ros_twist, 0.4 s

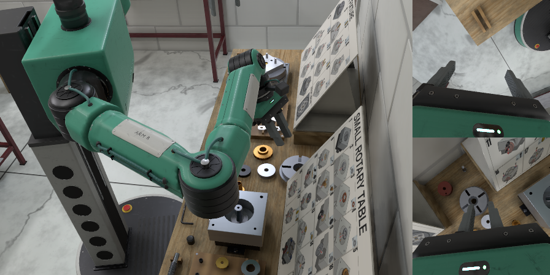R 554 -231 162, 37 -32 -87, -66 -75 0, 27. L 464 507 185, 0 0 -100, -87 -50 0, 102. Base. Camera 410 -1024 906, -5 74 -67, 99 -4 -12

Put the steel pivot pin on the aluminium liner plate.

right_twist: {linear: {x: 0.150, y: 0.014, z: -0.085}, angular: {x: -0.15, y: -0.15, z: -0.29}}
right_gripper: {position: 0.027}
left_twist: {linear: {x: -0.070, y: 0.169, z: 0.035}, angular: {x: -0.01, y: 0.00, z: 0.00}}
left_gripper: {position: 0.102}
cmd_vel: {linear: {x: 0.000, y: 0.000}, angular: {z: 0.000}}
